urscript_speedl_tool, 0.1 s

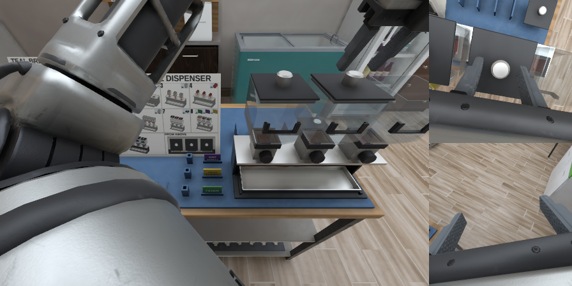R 516 49 -68, 80 53 29, 52 -36 -77, 110. L 272 114 319, -1 96 29, 100 1 1, 51. Base. Head 45 46. Camera 511, 0 72 70, 100 0 0

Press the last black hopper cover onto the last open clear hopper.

speedl(in_tool([0.000, 0.000, 0.000, 0.00, 0.00, 0.00]), a=5) # right
rq_move(0) # right
speedl(in_tool([0.108, -0.079, -0.071, -0.17, 0.60, -0.01]), a=5) # left
rq_move(138) # left
set_base([0.000, 0.000, 0.00])
set_head([0.00, 0.00])
